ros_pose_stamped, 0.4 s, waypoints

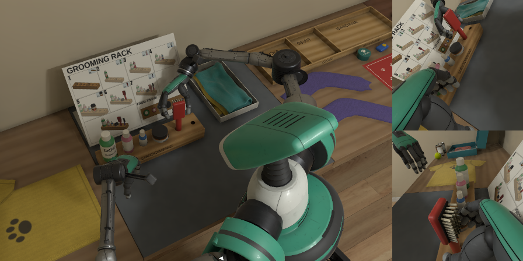R 505 -239 123, -51 50 -70, 68 73 2, 61, tips 14 9 124, 21 85 125, 4 85 125, -12 85 122, -28 87 109. L 467 99 163, 0 0 -100, -34 94 0, 75, tips 15 -2 124, 21 -92 126, 4 -92 126, -13 -92 122, -28 -94 107. Base. Camera -15 642 1272, 29 -57 -77, -88 -48 3
right_pose: {position: {x: 0.5051, y: -0.2393, z: 0.1226}, orientation: {x: -0.335, y: -0.858, z: -0.151, w: 0.358}}
right_gripper: {position: 0.0613}
right_thumb: {thumb_x: 0.0145, thumb_y: 0.0087, thumb_z: 0.1241}
right_index: {index_x: 0.0207, index_y: 0.0849, index_z: 0.1253}
right_middle: {middle_x: 0.0038, middle_y: 0.0851, middle_z: 0.1248}
right_ring: {ring_x: -0.0122, ring_y: 0.0852, ring_z: 0.1216}
right_little: {little_x: -0.0276, little_y: 0.0871, little_z: 0.1092}
left_pose: {position: {x: 0.4668, y: 0.0993, z: 0.1627}, orientation: {x: -0.173, y: 0.985, z: 0.000, w: 0.001}}
left_gripper: {position: 0.0753}
left_thumb: {thumb_x: 0.0152, thumb_y: -0.0017, thumb_z: 0.1244}
left_index: {index_x: 0.0213, index_y: -0.0920, index_z: 0.1257}
left_middle: {middle_x: 0.0039, middle_y: -0.0920, middle_z: 0.1255}
left_ring: {ring_x: -0.0129, ring_y: -0.0925, ring_z: 0.1219}
left_little: {little_x: -0.0278, little_y: -0.0940, little_z: 0.1075}
base: {forward: 0.0000, left: 0.0000, turn_left: 0.000}

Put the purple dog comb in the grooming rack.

right_pose: {position: {x: 0.5113, y: -0.2598, z: 0.2185}, orientation: {x: -0.335, y: -0.858, z: -0.151, w: 0.359}}
right_gripper: {position: 0.0750}
right_thumb: {thumb_x: 0.0155, thumb_y: 0.0017, thumb_z: 0.1241}
right_index: {index_x: 0.0207, index_y: 0.0919, index_z: 0.1253}
right_middle: {middle_x: 0.0038, middle_y: 0.0921, middle_z: 0.1248}
right_ring: {ring_x: -0.0122, ring_y: 0.0934, ring_z: 0.1216}
right_little: {little_x: -0.0271, little_y: 0.0939, little_z: 0.1074}
left_pose: {position: {x: 0.4667, y: 0.0992, z: 0.1628}, orientation: {x: -0.173, y: 0.985, z: 0.000, w: 0.001}}
left_gripper: {position: 0.0754}
left_thumb: {thumb_x: 0.0152, thumb_y: -0.0018, thumb_z: 0.1245}
left_index: {index_x: 0.0213, index_y: -0.0922, index_z: 0.1257}
left_middle: {middle_x: 0.0040, middle_y: -0.0922, middle_z: 0.1255}
left_ring: {ring_x: -0.0129, ring_y: -0.0926, ring_z: 0.1219}
left_little: {little_x: -0.0277, little_y: -0.0941, little_z: 0.1076}
